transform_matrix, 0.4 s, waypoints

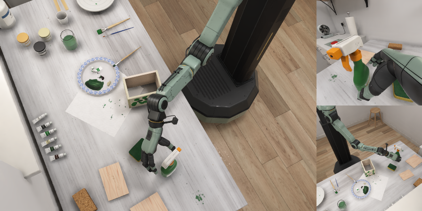R 694 473 90, -21 62 -76, 95 31 0, 104, tips 20 -5 148, 27 118 150, 5 118 150, -16 119 146. Camera 878 745 1510, -18 -33 -92, -89 45 1
matrix: -0.238 0.949 -0.206 0.694 0.718 0.315 0.621 0.473 0.654 0.000 -0.756 0.090; gripper: 0.104; thumb: 0.020 -0.005 0.148; index: 0.027 0.118 0.150; middle: 0.005 0.118 0.150; ring: -0.016 0.119 0.146

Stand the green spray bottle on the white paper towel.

matrix: -0.244 0.949 -0.201 0.685 0.724 0.316 0.613 0.498 0.645 0.004 -0.764 0.067
